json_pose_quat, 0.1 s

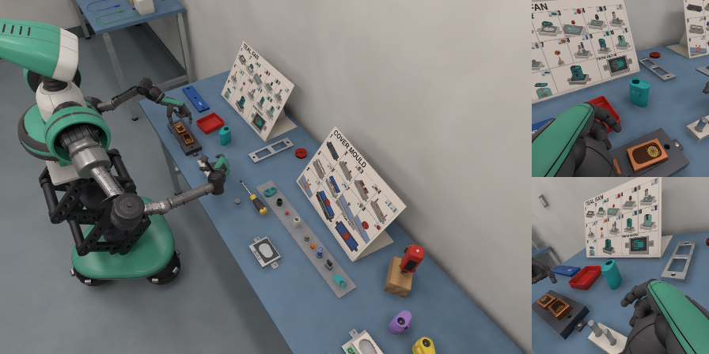R 452 -278 77, -22 79 -57, 96 28 1, 51, tips 15 2 125, 14 92 126, 7 44 74, -10 40 66, -22 39 59. L 443 -11 94, -6 -53 -84, -99 10 1, 42, tips 15 -8 125, 15 -86 125, 6 -44 74, -10 -40 66, -22 -39 60. Base. Camera 105 -1268 1237, 34 54 -77, 85 -52 1
{"right": {"position": [0.452, -0.278, 0.077], "rotation": [0.369, -0.530, -0.709, -0.283], "gripper": 0.051, "thumb": [0.015, 0.002, 0.125], "index": [0.014, 0.092, 0.126], "middle": [0.007, 0.044, 0.074], "ring": [-0.010, 0.040, 0.066], "little": [-0.022, 0.039, 0.059]}, "left": {"position": [0.443, -0.011, 0.094], "rotation": [0.209, 0.643, -0.713, 0.185], "gripper": 0.042, "thumb": [0.015, -0.008, 0.125], "index": [0.015, -0.086, 0.125], "middle": [0.006, -0.044, 0.074], "ring": [-0.010, -0.040, 0.066], "little": [-0.022, -0.039, 0.060]}, "base": [0.000, 0.000, 0.000]}

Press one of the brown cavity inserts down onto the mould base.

{"right": {"position": [0.452, -0.277, 0.077], "thumb": [0.015, 0.001, 0.124], "ring": [-0.010, 0.040, 0.065], "little": [-0.021, 0.039, 0.059]}, "left": {"position": [0.443, -0.029, 0.093], "rotation": [0.203, 0.642, -0.718, 0.178], "gripper": 0.043, "index": [0.016, -0.086, 0.125], "ring": [-0.010, -0.040, 0.067], "little": [-0.021, -0.039, 0.060]}}
